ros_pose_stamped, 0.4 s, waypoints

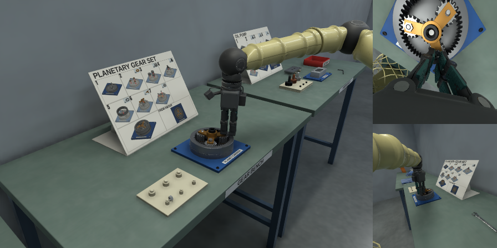R 695 -158 79, 0 0 -100, 38 -93 0, 12. Base. Camera 292 634 530, 53 -72 -44, -81 -59 0
pose: {position: {x: 0.6947, y: -0.1579, z: 0.0789}, orientation: {x: 0.981, y: 0.192, z: -0.002, w: 0.002}}
gripper: {position: 0.0119}
base: {forward: 0.0000, left: 0.0000, turn_left: 0.000}

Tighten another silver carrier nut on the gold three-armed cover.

pose: {position: {x: 0.6954, y: -0.1442, z: 0.0796}, orientation: {x: 0.979, y: -0.205, z: -0.002, w: 0.003}}
gripper: {position: 0.0001}
